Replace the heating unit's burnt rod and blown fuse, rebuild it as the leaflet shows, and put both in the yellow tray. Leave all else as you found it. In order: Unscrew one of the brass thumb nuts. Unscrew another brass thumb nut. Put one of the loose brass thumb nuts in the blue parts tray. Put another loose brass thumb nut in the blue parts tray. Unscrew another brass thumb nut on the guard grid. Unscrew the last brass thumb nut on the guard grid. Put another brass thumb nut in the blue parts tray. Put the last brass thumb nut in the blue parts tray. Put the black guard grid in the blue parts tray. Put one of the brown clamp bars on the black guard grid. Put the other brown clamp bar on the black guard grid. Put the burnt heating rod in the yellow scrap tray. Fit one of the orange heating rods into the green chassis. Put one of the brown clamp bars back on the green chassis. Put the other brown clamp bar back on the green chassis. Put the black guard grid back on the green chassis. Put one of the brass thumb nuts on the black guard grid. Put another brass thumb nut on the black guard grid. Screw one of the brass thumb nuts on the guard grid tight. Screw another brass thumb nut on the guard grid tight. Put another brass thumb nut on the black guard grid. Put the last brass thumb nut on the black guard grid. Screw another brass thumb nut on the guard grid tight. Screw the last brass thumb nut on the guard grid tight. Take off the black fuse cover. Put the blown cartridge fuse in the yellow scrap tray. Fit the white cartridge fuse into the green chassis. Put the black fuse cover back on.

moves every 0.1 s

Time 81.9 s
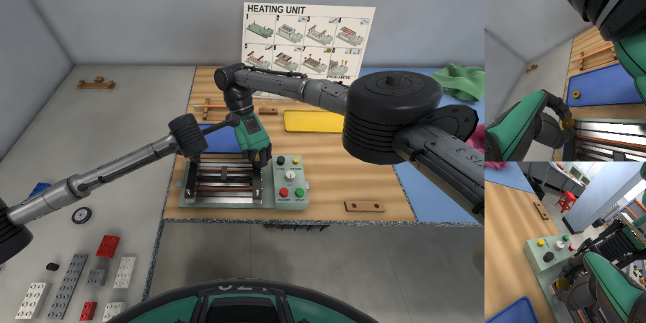C555 R510623342499600499549499413018t516530624i524563625m506563624r490543556l478542551e546550303 L467624341501600500551499414019t516471625i524438625m507437626r490457556l478458551e407578273 E500552

R500500499501503499500 L499501499500503500500t500501500
R500500500501505499500t500499500i500502500m500502500 L499501499499505500500t500502500i500498500m500498500
R501501500500520499500t500499500i500502500m500502500 L499501499499520500500t500502500i500498500m500498500
R501501500500540500500t500497500i500504500m500504500 L500501500500541500500t500504500i500496500m500496500e467478488
R501500500500552500500t500492500i500507500m500507501r500498504l500498503 L500500499500553500500t499508500i500491500m500492500r500502504l501502502
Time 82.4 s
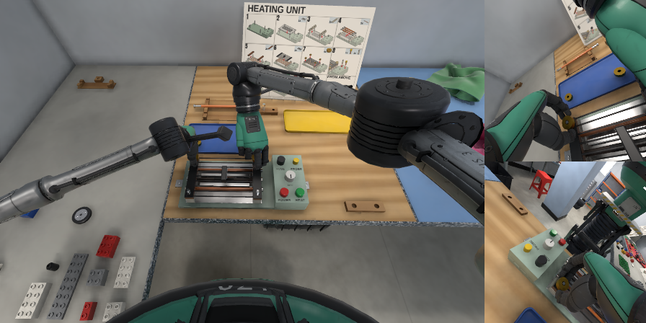C555 R511623342500600499519499402025t515526624i524567625m506566624r490543556l478542551e550551303 L466624341500600499521499402026t516475625i524435625m507434626r490457556l478458551e399573270 E500552

R501499500500555500500t500492500r500499503l501497505e545505499 L500499499500555500500r500501503l501503504
R501499500500552500500t500496500m500505501r500498507l500499503 L501499499500552499500t499504500i500495500r500502507l500501504
R501499500500547501500r500499504l501499505 L501499500500547499500t499500500r500500504l500501503e484472502
R501499500500544501500t500501500r500500504 L500498500500544499500r500500504
R501499500500542501500r500500502l501499504e545502486 L499498501500542498500r500500502l500500502
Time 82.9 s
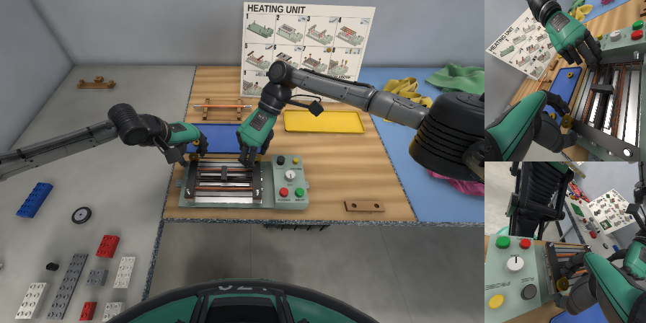C555 R512623341500600499428499431037t515521624i524573625m506573625r490541563l479539558e574555300 L466624341498600499428498430038t515480625i524427625m507427626r490459563l478461556e388559269 E500552

R500499500500541501500r500500502 L500499501500541498500t500499500r500500502l500500502
R500499500500543500500 L500498501500542499500r500500502
R500500500501546500500r500499501 L501499500499546499500l501500502
R501500500501547501500r500499501e536491483 L502498500500547499500r500501501
R501500500501543501500 L502498500500543499500r500501501
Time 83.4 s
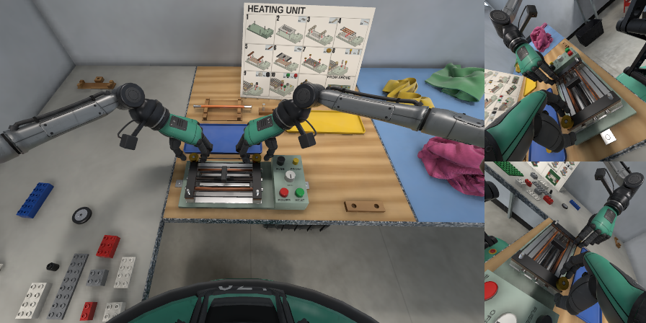C555 R512623341500600500400500507037t515521624i524573625m506573625r490540565l479539559e594553291 L466624341499600501400499505037t515480625i524427625m507427626r490459566l479461559e395559278 E500552

R500499500501539501500r500500501 L501499500499539499500l500500501
R499499498500537501500e514498490 L501499501499538499500
R499499498500537501500e510514487 L500499501500538500500
R499500499500538500500e504526485 L501499500500538501500
R500500500500540500500 L501499500500540501500
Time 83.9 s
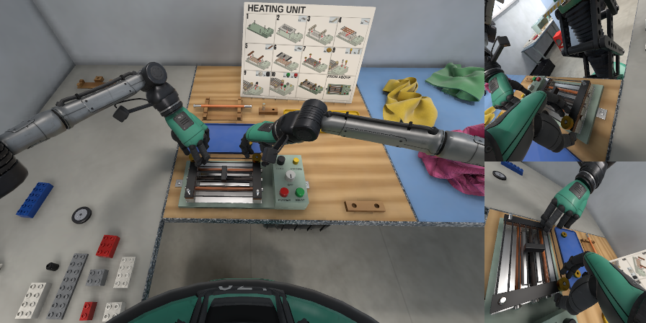C555 R511623340499600499424500565037t515521624i524573625m506573625r490540566l479539559e601556285 L466624341500600501423499564037t515480625i524427625m507427626r490460566l479461560e410560290 E500552

R500499501501546499500 L501499500500546501500e538489524
R500499500501551499500 L500500500500551501500
R499499500501554500500 L500499501500554501500
R500500500501555499500 L500499500500555501500e532490513
R500500500500556499500 L501499500500555501500e524486511
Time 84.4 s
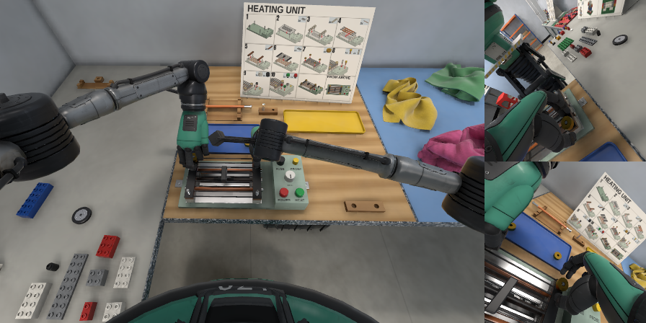C555 R510623340499600501518499598037t515521624i524573625m506573625r490540566l479539559e589570285 L466624342501600501517499599037t515480625i524427625m507427626r490460566l479461560e428555300 E500552

R499499500500551499500 L501499501500550501500e515483509
R499500498500530498500 L500499500500530501500
L500499500500510501500
R500500499499502499500
hold
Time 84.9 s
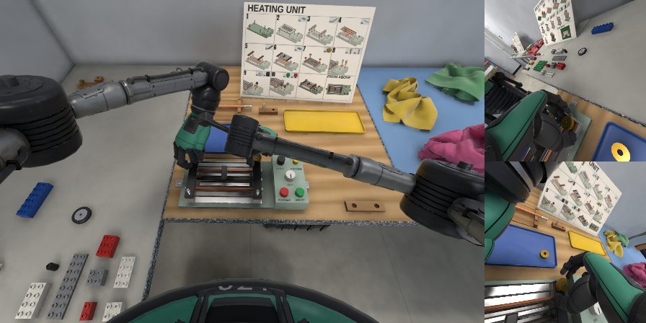C555 R510623340500600501553499585037t515521624i524573625m506573625r490540566l479539559e577575287 L467624342500600501552499586037t515480625i524427625m507427626r490460566l479461560e432550302 E500552

hold
R500500500500498499500t500502500i500498500m500497500 Lt500495500i500503500m500504500
Rt500508500i500492500m500491500 L499499500500498500500t500494500i500509500m500506500
R500500499500498500500t500502500i499499500m500499500 Lt500494500i500507500m500506500
R500500499500497500500t500512498i499495499m500495498r500500498l500500499 L500500499500498500500t500494500i500505500m500506500
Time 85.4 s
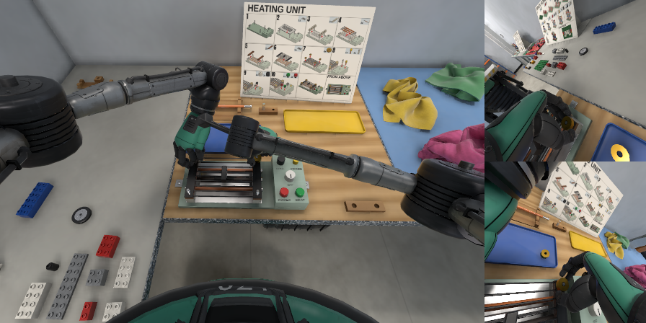C555 R510623340501600501551499586028t516525624i524569625m506568625r490540566l479539559e577575287 L467624342500600501550499587025t515474625i524435625m507433626r490460566l479461560e432550302 E500552

R501500500500497500500t499502500i500497500m500496500r500499500l500500501 L500500499500497500500t500495500i500504500m500506500
R501499500500494500500t499502500m500496500r500500501 L500499500500494500500t500493498i499504499m500503498r500500499
R501499500500476500500t500496501i500497501m500497501r500500501l500500501 L500500499500476500500t501482494i499508497m499507496r500500497l500500498
R500500500500456500500t500502500i499500500m500499500e539482494 L500500499500456500500t503473489i498512495m499511494l501500497
R500500500500447501500t501513497i499495499m500494498r500500498l500500498 L500499499500446500500t504473489m499511495r500500497
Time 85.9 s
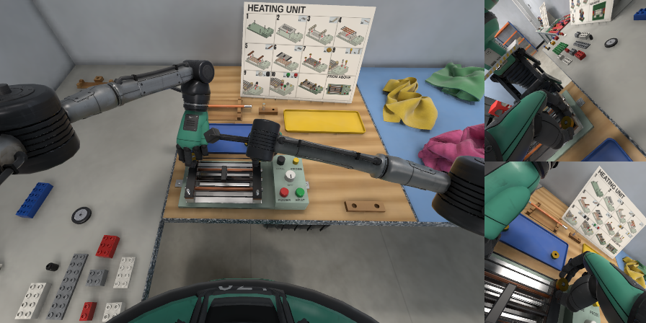C555 R510623340501600501507499600023t515527624i523565625m506563625r490540566l479539560e587571285 L466624341499600501505499600017t515470624i524438624m506436624r490460563l479461557e430552301 E500552

R500499499499444501500t502525492i499490496m500489495r500500497l501500497 L501499499500444500500t504473489i498511496m499512495r500500497l501499497e470506489
R500499499500444501500t502530488i499487495m500486493r500500497 L501499499500444499500i498512496r500500497
R500499499500445501500t501528489r500500497l501501497e522468501 L500499499500446499500m500512495r500500497l500500498
R500498500500451501500t501528489i498488496m499485493r500500497 L500499500500452499500t502476491i498511497m500511496r500500497l500500498
R501499500500458502500r500500497l500500498 L501499500501459499500t502475490i498512496l500500498e464501478
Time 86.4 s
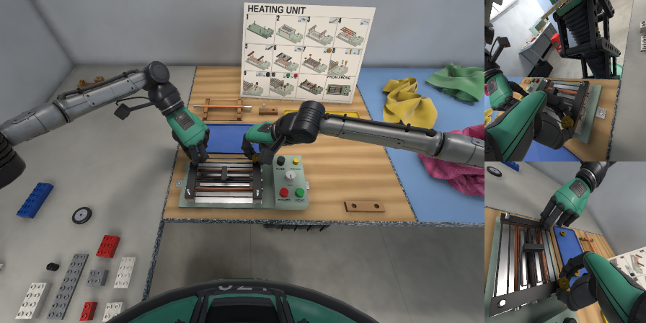C555 R512623340501600500421500561017t516530624i524562624m507563625r490540561l479540556e601556285 L466624342499600500420499560017t516469624i524438625m506436624r490460559l479460554e411556292 E500552

R501499500500462501500r500500497l500500498 L501499500501461499500t502478492i498511496m500511496r500499497l500499498
R500499501500462501500m499484493l500500498 L501499500500462500500t501483494i499508497m500508497l500499498
R500499501499462501500t501526490r500501497l500501498 L500500501500462500500t501484495
R500499501499461501500 L500500501501461500500i499507498m500507497r500499499l500499499e474494478
R500499500500458501500t500525490m500486494l500501498 L500499501501459500500m500508497
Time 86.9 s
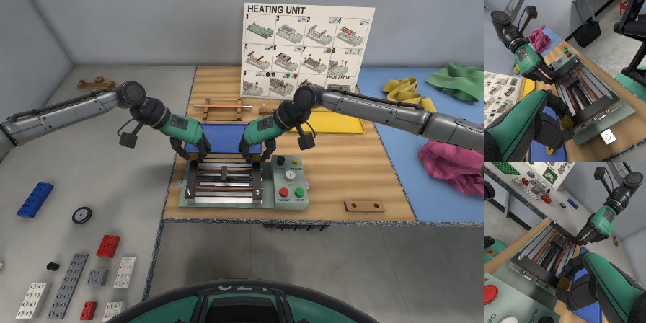C555 R512623341500600500400500494017t517531624i524562624m506563625r490541558l479540553e595555290 L466624341498600500400498492018t516470624i524438625m506436625r490459556l478458551e395555280 E500552

R500499500500456501500 L499500502500457500500t501478492i498510497m500510496r499498499
R499499500499458500500t500524491i498489496r499501499 L499500501500458500500t501475490i498512496m499512495
R499499500499460500500t500523491l500501499e463497518 L499500501501460500500t502473489i497513495e489499486
R499499500500461500500t500523492i498490497m499486494 L500500501501461500500e495513485
R499499500500458499500t499523492i499490497r500501499 L500500501500459500500m500513495e502528484
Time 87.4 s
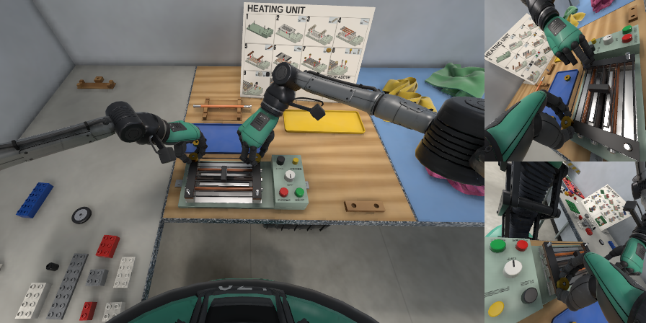C555 R512623341499600499433499425017t517530624i523562625m506563625r490542557l478542551e576556299 L466624341499600499434499425017t516469624i523438624m506436624r490457556l478458551e387555271 E500552

R499499500500455499500 L499500501500455500500e509536485
R499500500500451500500 L498500501501450500500
R500499500501447500500t499522492i499492497m500488495r500501500e451489507 L498500501500446501500t502474490m499512495
R500499500501445499500t499521493 L498500501500444501500
R499499500501445498500t499520493i499493498m500489496 L498500501500444501500t501476491i498512496
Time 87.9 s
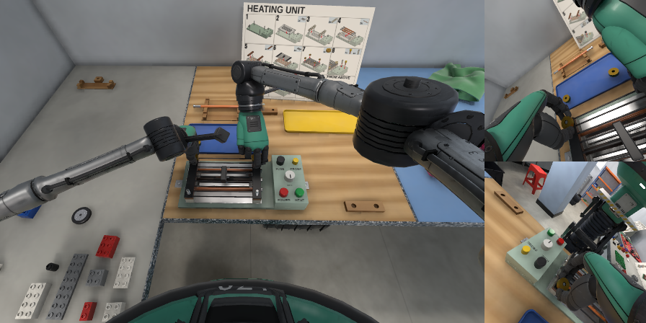C555 R511623342499600499523499403017t516530624i524561624m507563625r490543556l478542551e551551303 L467624341501600499525499403017t516469624i523438624m506436624r490457556l478458551e398572269 E500552

R499499500500457498500i498494498 L498500500500457501500
R499500500500479499500t499519493 L498500500500479502500t500476491i499511496m500510496
Rt499518494m499489495
Lt500477492i499510497
Rt499522493i499492498m499488495 Lt500478492
Rt499511497i500496499m500494498 Lt500488496i499505498m500505498
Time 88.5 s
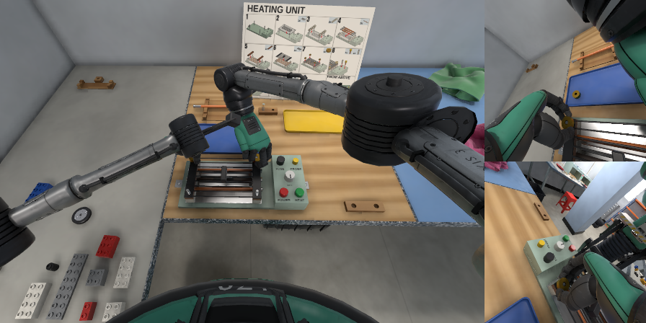C555 R510623342500600499550499413018t516530624i523562625m506563625r490543556l478542551e546550303 L467624341500600500552499414017t516470624i524439625m506437624r490457556l478458551e407579273 E500552

R499499499500501500500t500500499i500501500m501500500 L498500500500502500500t500499500i499500500m499500500
R499499499500503500500t500499500m500501500 L498500500500504500500t500501500i500499500m500499500
R499500500500504500500t500499500i499502500m500502500 L498500499500505500500t500501500i500498500m500498500
R500500500500516500500t500499500i500502500m500502500 L499501499499517500500t499501500i500498500m500497500
R500500500500536500500t500498500i500503500m500503500e514502501 L500501499499537500500t499501499i500497500m500497500e470480490
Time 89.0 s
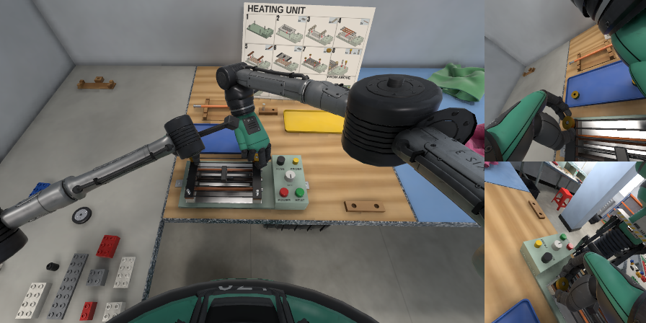C555 R510623342500600499539499408023t516527624i523565625m507565626r490543556l478542551e547551303 L466624341500600499541499409023t517474624i524436625m506434625r490457556l478458551e404577272 E500552

R500500500500550500500t499493500i500508500m500508500r500499502l500499503 L501500500500551500500t498507499i500492500m500493500r500501504l501502502
R500499500500555500500t499494500i500508500r500498506 L500500499500556499500t499507500l500501502
R502500500500553500500i500505500r500499505l501498506 L501500498499554499500t499505501i500494501m500496501r500502507l501502505
R502499500500547500500r500499503l500499503e549504493 L501499499500549499500t500501501m500498501l500500504e482470501
R501499500500544501500r500500502l500500503 L500498500500545498500r500500503l500501503
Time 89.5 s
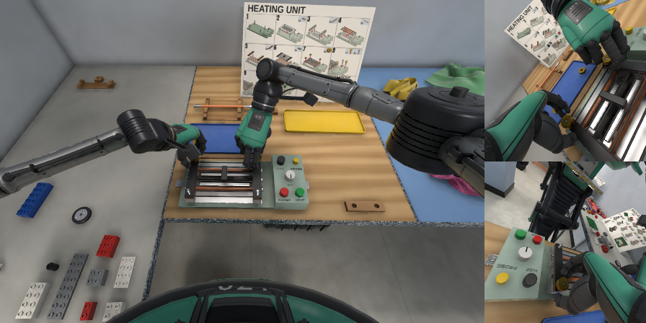C555 R511623342500600499449500414037t515521624i523573625m507573626r490541562l478540556e568554301 L466624341498600498450498413038t515480625i524427625m506427625r490459563l479460556e389562268 E500552

R501500500500542501500r500500502l500500502 L499498501500543498500t500499500r500500502l500500502
R501500500500541501500r500500502 L500498500500542498500r500500502
R500499500501542501500r500500502e541498483 L501498501500542498500l501500502
R500500500501545500500r500500502l501500501 L501498500500545498500r500500502
R501500500500547500500 L501498500500547498500
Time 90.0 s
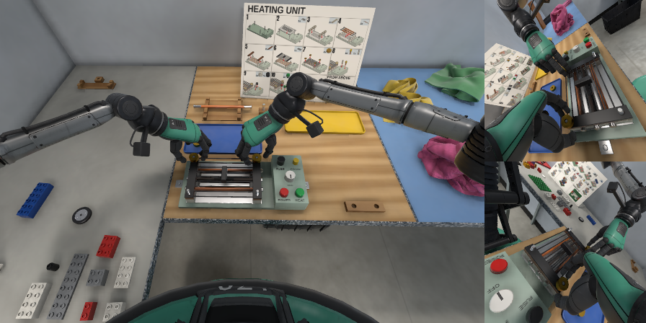C555 R512623341500600500405500469038t515520624i523573625m507573626r490541564l478540558e590554293 L466624341498600499406498467037t515479625i524427626m506427626r490459565l479460558e392559274 E500552

R501500499500544501500r500499501 L501499500500544499500l500500501
R500499499501539501500r500499501l500499501e522487490 L502498501500540499500
R500500498501537500500e515492492 L501499501500538499500
R499500498500537500500e511510487 L500500500500538499500
R499499499500538501500e506526484 L500499500500539500500
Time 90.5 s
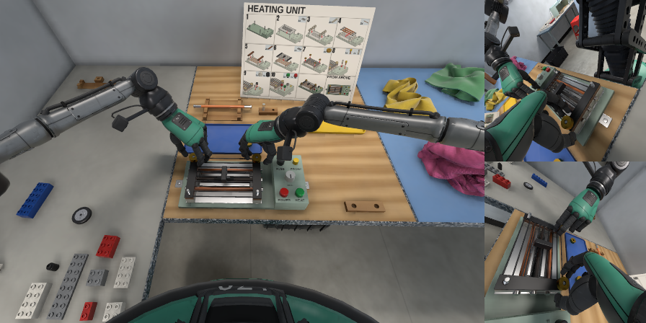C555 R512623340500600500414500551038t515520624i523573625m507573626r490540566l479539560e601553286 L466624341500600500413500550037t515479625i524427626m506427626r490459566l478461559e406561287 E500552

R500500500501541500500 L501499500500541500500e533492525
R501500500501546499500 L501500500500546500500
R500499501501551500500 L501499501500550500500
R499500500501554500500 L500499501500553501500e538488518
R499500500500556499500 L500499501501555501500
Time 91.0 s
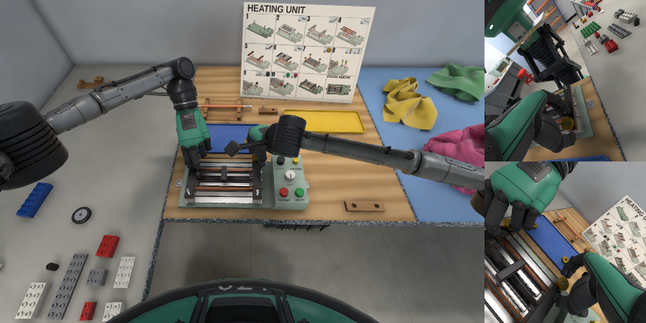C555 R511623340499600501485499599038t515520624i523573625m507573626r490540566l479539560e594566284 L466624341500600500484500599037t515479625i524427626m506427626r490459566l478460559e425556298 E500552

R500499500500556499500 L500499501501556500500e523486511
R500500499500552498500 L501500500500552500500e515483509
R500500498500533498500 L500499500500532501500
L500500500500511501500
hold
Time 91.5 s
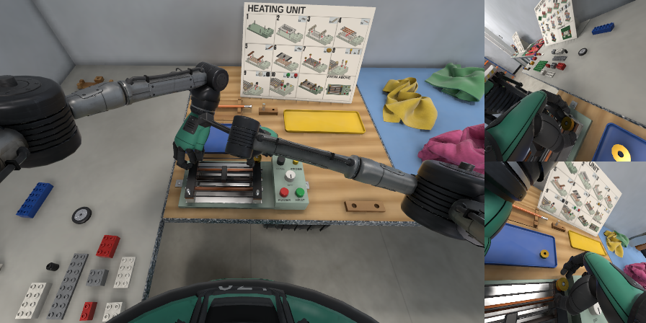C555 R510623340500600501553499585038t515520624i523573625m507573626r490540566l479539560e578575287 L467624341500600501552499586037t515479625i524427626m506427626r490459566l478460559e432550302 E500552

hold
Rt500502501i500499501m500497500 Lt500497500i500504500m500503500
R500499500499498500500t500508501i500493501m500491500 L500500500500498500500t500491500i500506500m500509500
R500499500500497500500t500505500i501495500m500495500 Lt500495500i500506500m500506500
R500500500500498500500t500510498i500495499m499495499r500500499l500500499 L500499500500498500500t500495500i499506500m500506500
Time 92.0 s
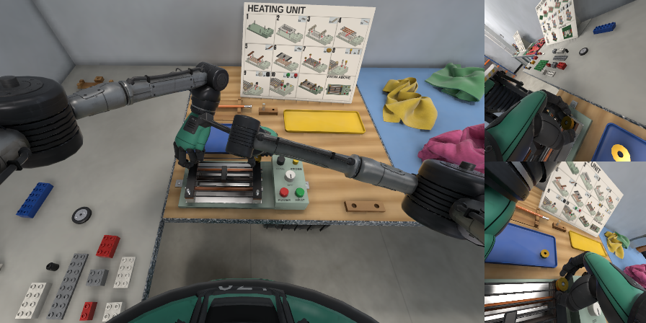C555 R510623340500600501551499586029t515525625i523569626m507568626r490540566l479539560e578575287 L467624342500600501550499587027t515474625i524432626m506433626r490459566l478460559e432551302 E500552

R500500499500498500500t500503500i500497500m500497500r500501500l501500500 L500499500500497500500t500499500i499502500m500501500
R500500499500494500500t500501500i500496500m500496500r500501500 L500500500500493500500t501491498i499504499m500505499r500500499l501500499
R501500500500475500500t500499500i500498500m500499500r500500501 L500500499500476500500t502480494i499509497m500509496r500500497l500500498
R500500500500455500500t501512496i499495498m499495497r500500499l500501499e539482494 L500500499500456500500t502478492i499510496m499510495l501500497
R500499500500447500500t502524492i498491497m499490496r500500497l500500497 L500499499500446500500t502477492m499510495r500500497
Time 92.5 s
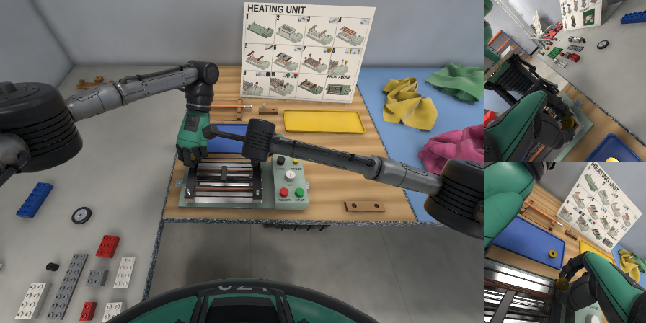C555 R510623339500600501516499599021t516528624i523564625m506564625r490540566l479539559e587571285 L467624341500600501516499599019t515471624i524437625m506437625r490459564l479460558e430553301 E500552

R501499500500445500500t502530488i498488495m499488494 L500499499500445500500t503475491i498510497m499511496r500500497l501499498e469505489
R501498500500444501500i499488496r500500497l501500497 L499499499500445499500t504472489i498512496m500512495l500500498
R500498500500445501500i499487496m500487495r500500497e522468501 L500499499500445499500t504471489i498513496r500500497l500500498
R500498500500452501500t500527489l501501498 L500499499500451499500l500500498
R500498501500459501500r500500497l500500498 L500499499500458499500r500499497l500499498
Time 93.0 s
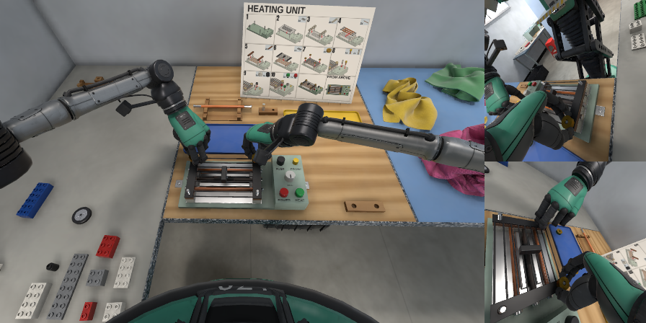C555 R511623339501600500426500567017t517531623i524563625m506563625r490540561l479539555e601557284 L466624342499600500426499567018t514470624i523437625m506437625r490460560l479460554e411556292 E500552

R501499501500461501500l500500498 L500499499500461499500t504473490i498512496l500499498
R501499501500461501500i498488496r500500497l500500498 L500499499501461500500t504475491m499511495r500499497l500499498e468498476
R500499501499461501500t500526490m500487494l500501498 L500499499501460500500t504477492i499511497m499510496l500499498
R500499501499460501500t499524491i498489496m500488495r500501498 L500499499500459499500t504479493i499510497m499509496r500499498
R500499501500457501500t499523491l500501499 L499499500500458499500t503480493
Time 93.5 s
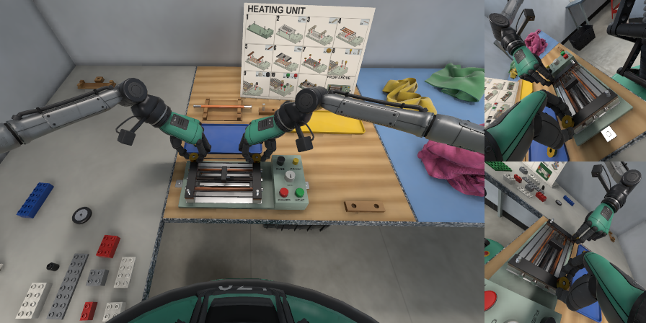C555 R512623341499600500400499500017t517531624i524563625m506563625r491541558l479540552e595555290 L466624342499600499400499498018t515470624i524437625m506437625r490458557l478458551e395556280 E500552

R500499500500456500500t499523492i498490497r499501499l500501499 L499500500501456500500i498509497m500508497r500499499e478488481
R500499500500457500500m499489495r499501499 L500500499501457500500t503481494
R499499500499459500500e461497519 L500499499500460500500t503479492i498511496m500509496e489502484
R499499500499460499500 L501499499500461500500t503477492i498513496m500510496e496518483
R499499500500457499500t499522492i499491497r500501499 L501500499501457500500t503476491m500511495e503531482
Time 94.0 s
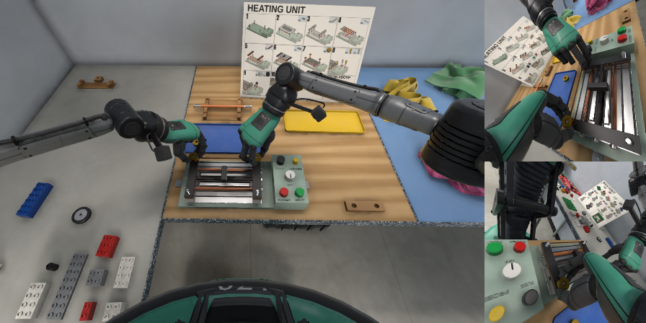C555 R512623341499600499429499429017t516531624i523563625m505564625r490542557l478541551e576555299 L466624341499600498430498429018t515470624i523436625m506437625r490457556l478458551e388556270 E500552

R499499500500453500500t499521492 L500500500501453500500t504474490i498514495e510536486
R499499499500450499500r500501499e447489511 L500500500501449500500i498513495
R498499499500447499500t499522492 L500500501501446501500t504475490
R499499499500445499500t500525491i498491497m500488495 L500500501500445501500
R499499499500445499500t500526490i498490497 L500499500500445501500
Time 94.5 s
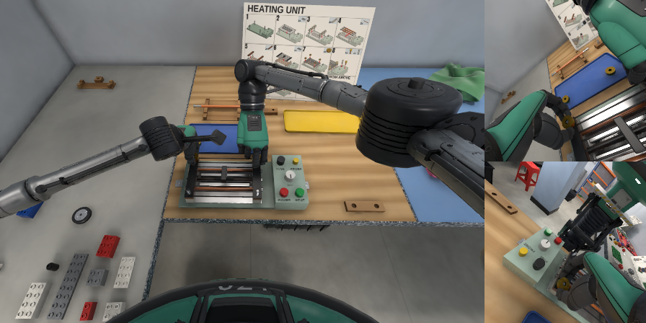C555 R511623342499600499506499400018t515530624i524562625m505563625r490543556l478541551e551551303 L466624341501600499508499400017t515470624i523437625m506438624r490457556l478458551e398573269 E500552

R499499499500460499500 L500499500500460501500t504472489
R499499499500483499500 L500499500500483502500i498513496
R499499498500496499500
L500500500500500501500
Rt500524491i499491497 Lt504474490i498512496m500509496
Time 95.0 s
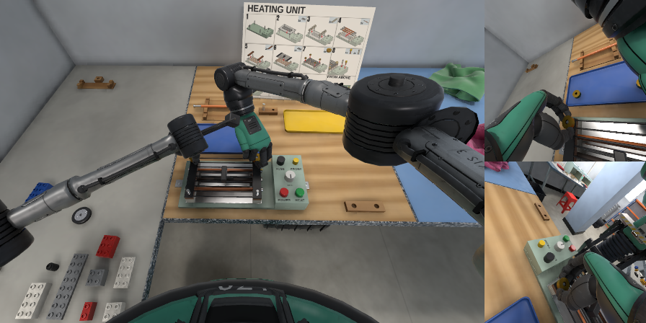C555 R511623342500600499550499413017t515530624i523562625m505563625r490543556l478541551e547550303 L466624341501600499551499414017t515470624i523437625m506439624r490457556l478458551e407579272 E500552

Rt500522492i499492497m500490496 Lt503477492i499511497m500508497
R499499498500501499500t500510497i500496499m500495498 Lt501489497i500505499m500504499
R499499498500502500500t500499500i499500500m500501500 L500499500500502500500t500501500i500499500m499500500
R499499499500503500500i500501500 L500499501500503500500m500499500
R500500499500505500500t500499500i500502500m500502500 L500499500500505500500t500501500i499498500m500498500
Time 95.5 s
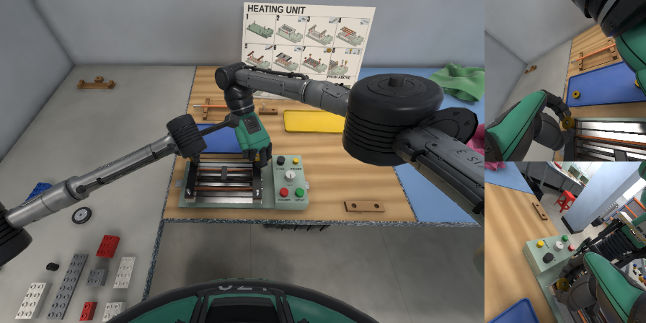C555 R511623342500600499548499412021t515528624i523563625m505564625r490543556l478541551e547550303 L466623341501600500550499413021t515473624i523436625m506437625r490457556l478458551e407579272 E500552

R500500499500520500500t500499500i500502500m500502500e505499501 L500499500500520500500t500501500i500498500m500498500
R500500499500540500500t500497500i500504500m500504500 L500500500499541500500t500503500i500496500m500496500
R500499500500552499500t499493500i500508500m500507500r500500503l500500503 L500500499499552500500t500507500i500493500m500492500r500500503l500502504e462470487
R501500500500555500500m501506500r500499504l500499503 L500499499500555500500t500506500i500494500r500501504l500501503
R501499501500553500500t500496500r500498507l501498506 L500499499500553499500m500495500r500502507l501502506
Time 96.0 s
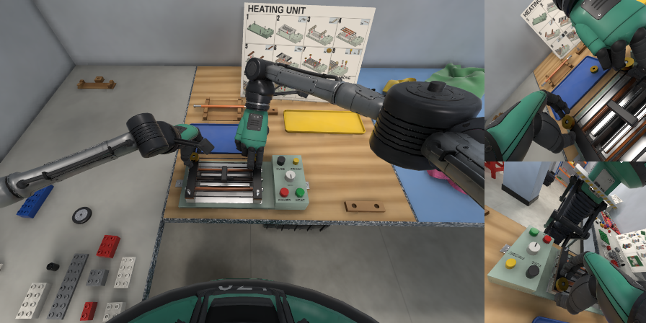C555 R511623342500600499469499405036t515521624i523572625m506572625r490542559l478541554e559553303 L466624341498600498470498405035t515479624i523428625m506429625r490458559l478460554e393568268 E500552

R501499500500548501500r500499504e550505492 L500499499500548499500t500501500r500501504l501500503e483473501
R501499500500545501500r500501503l500500503 L500499500500545499500r500500504l500500503
R501500499500544501500r500500502l500500502 L499499501500543499500r500500502l500500502
R500500500500542501500r500500502l500500502 L499499501500541498500r500500502
R500500500500543500500e540498482 L500499500500543499500r500500502
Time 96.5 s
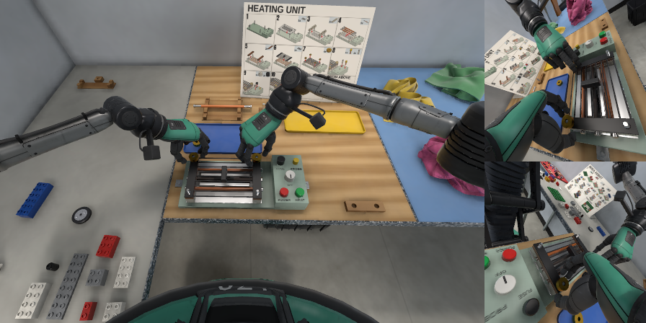C555 R512623341500600499409500458037t515520624i523572625m506572625r490541564l479539559e583555296 L466624341498600500410498456037t515480624i523428625m506428625r490459564l478460558e389558271 E500552

R501500500500547500500r500499501 L501499500499547499500r500500502l500500501
R501500500501548501500r500499501 L501499500499548499500r500501501
R500499499501544501500e527488487 L502499500500544499500
R499499499500539501500 L501499500500539499500
R499499499500537501500r500500501e513500490 L500499500499538500500
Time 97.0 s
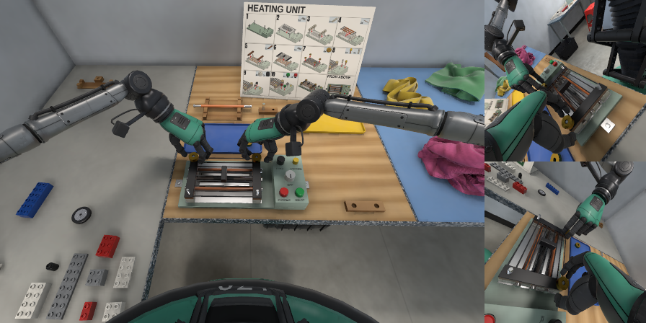C555 R512623340500600500405500531037t515520624i523572625m506572625r490540565l479539559e599550289 L466623342499600501404499529037t515480624i523428625m506428625r490460566l478460559e401561283 E500552

R499499498500538500500e509519485 L500499500499539500500
R500500499501539500500e503528484 L501499499499539500500
R500500500501543500500 L501499499500542501500e534489525
R500499501501548500500 L501499499500548501500
R499500501501552500500 L500500500500552501500
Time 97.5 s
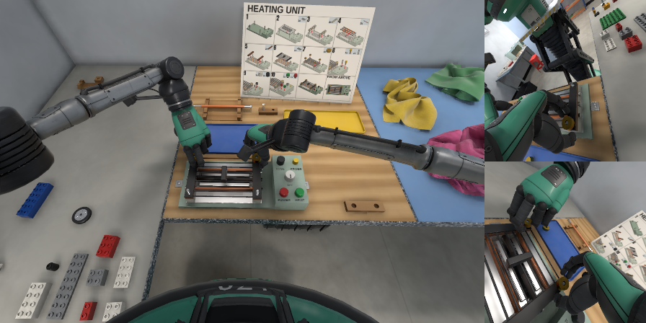C555 R511623340499600500463499593037t515520624i523572625m506572625r490540566l479539559e599562283 L467623342501600501462499593037t515480624i523428625m506428625r490460566l478460559e419557295 E500552

R499500500501555499500 L500500500500555501500
R499500500500556499500e459525510 L500499500500556501500e530489513
R500500500500556499500 L500499500500556501500e521482512
R500500499500545498500 L500500500500545501500e512481509
R500500498500523498500 L499500499500523502500
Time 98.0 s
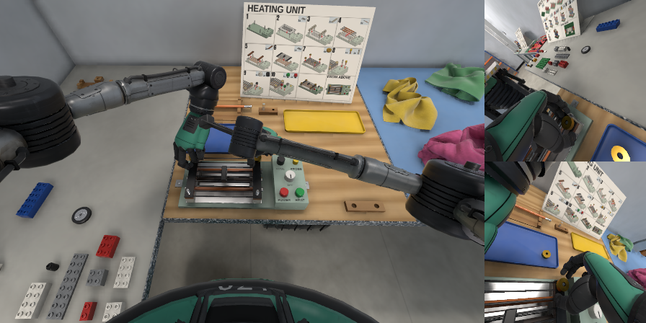C555 R510623340499600501551499586037t515520624i523572625m506572625r490540566l479539559e579574287 L467624342501600501550499586037t515480624i523428625m506428625r490460566l478460559e432550302 E500552

hold
R500500499499501499500
hold
hold
R500500500500499500500t500505500i500496500m500496500 L500499500500499500500t500495500i501504500m500504500
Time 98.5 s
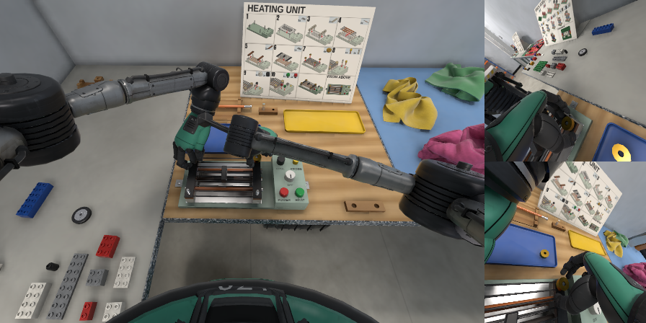C555 R510623340500600501553499585037t515520624i523572625m506572625r490540566l479539559e577575287 L467623341500600501551499586037t515480624i523428625m506428625r490460566l478460559e432550302 E500552

R501499500500498500500t500510500i500491500m500490500 L500499500500498500500t500490500i501510500m500510500
R501499499500498500500t500504500i500499500m500499500 L500499500500498500500t501496500i500501500m500501500
R500499499500498500500t501513497i499495499m500495498r500500498l500500499 L500500500500498500500t501487497i499506499m500505498r500499498l501500499
R500500500500497500500t500502500i500497500m500497500r500499500l500500501 L500500500500498500500t500501500i500503500m500503500r499500500l501501501
R500500500500494500500t500498501i500497501m500497501r500500501 L500500499500494500500t500494499i500503500m500503500l501500500
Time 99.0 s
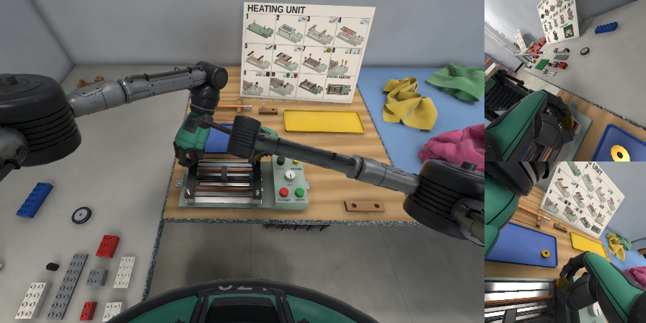C555 R510622340500600501548499588022t515528624i523565625m506565625r490540566l478539559e578575287 L467623342500600501548499588022t515472624i524436625m506435625r490460565l479461559e432550302 E500552

R501500500500476500500t500502499i500501500m500501500r500500501l500500501 L500500499500475500500t502484495i499506498m500506498r500500498l500500498
R500501500500456500500t501516495i499496498m500497498r500501498l501500498e539482493 L500500500500456500500t503471489i498511496m500511495
R500500500500446500500t502526490i499490496m499490495r500500497 L500500499500447500500t504472489i498512496r500500497l501500497
R501499500500444500500t502528489i499488496m499488495r500500497l501500497 L500500499500444499500t504472490i498513496m499512496r500500497l501499498e467506489
R501499500500444501500t502527489i499488496r500500497l501500497 L499500499500444499500l501499498
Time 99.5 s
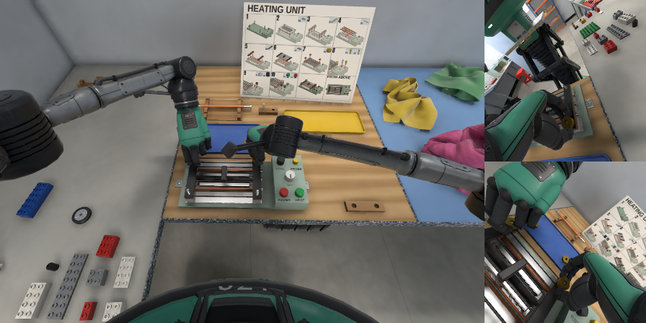C555 R511623339501600500465500594017t517532623i523564624m505564624r490540563l479539557e595566284 L467623342499600501464499593017t514469624i523437625m506437624r490460562l479460556e424553299 E500552

R501499500500446501500m500488496r500500497e523468501 L499500499500446499500i498513496r500500497l500500498
R501498501500452501500t501526490m500488495r500500497l500500498 L500500499500451499500t505472489l500500498
R500498501500458501500r500500497l500500498 L500500499500457499500r500499497l500500498
R500498501500461501500l500500498 L500500499500461499500t504474489l500499498e467499478
R500498502499462501500r500501497l500501498 L500500499500461500500
